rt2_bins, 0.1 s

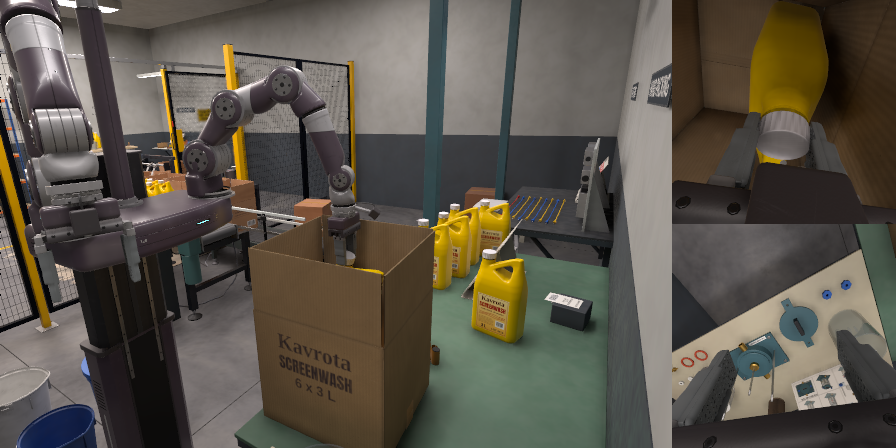R 342 -297 561, 12 -5 -99, 37 93 0, 94. L 432 316 398, 4 0 -100, 2 100 0, 44. Base. Camera 940 -584 806, -49 82 -29, 86 50 -3

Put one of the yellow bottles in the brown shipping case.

0 128 128 128 128 128 128 0 127 132 119 128 129 128 162 128 128 128
